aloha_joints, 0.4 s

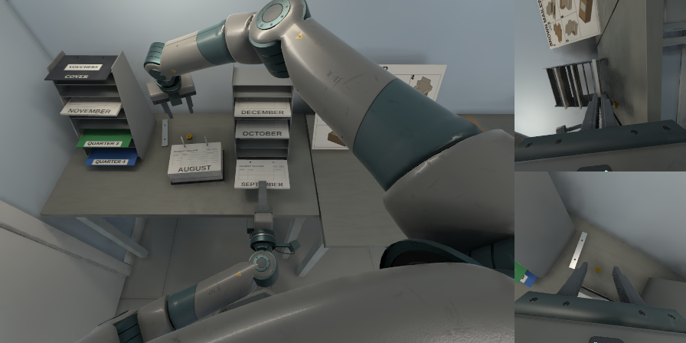R joints 91 -2 -120 54 -91 53 -122, 817 33 143, 37 2 -93, 6 -100 0, 61. L joints 16 7 -83 100 -63 -67 -9, 479 -159 65, 94 -31 -14, -13 4 -99, 6. Torso joints 742. Base. Camera 123 -22 715, 53 -18 -83, -31 -95 0
[0.275, 0.118, -1.449, 1.743, -1.095, -1.167, -0.155, 0.04, 1.590, -0.031, -2.101, 0.947, -1.587, 0.928, -2.122, 0.48, 0.742, 0.000, 0.000, 0.000]

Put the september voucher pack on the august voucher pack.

[0.267, 0.260, -1.436, 1.895, -1.158, -1.193, -0.135, 0.00, 1.589, -0.032, -2.100, 0.944, -1.586, 0.928, -2.124, 0.48, 0.742, 0.000, 0.000, 0.000]
